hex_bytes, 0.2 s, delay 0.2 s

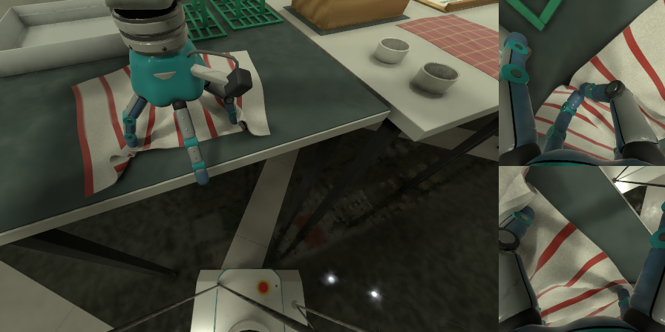R -91 216 212, -2 100 3, -94 -1 -34, 126, tips 0 -70 121, 96 0 108, 0 81 117, -96 0 108. L -171 175 415, -1 100 3, 94 0 34, 0, tips 0 6 120, 77 0 121, 0 -6 120, -76 0 122. Base. Head 0 56. Camera 226, 0 83 56, 100 0 0

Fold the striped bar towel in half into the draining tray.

7FE7FF8058008008004948008BC8097C88008298006F9846835800828800800800800800800FF4800800800800800800800800800800800800800800800800800
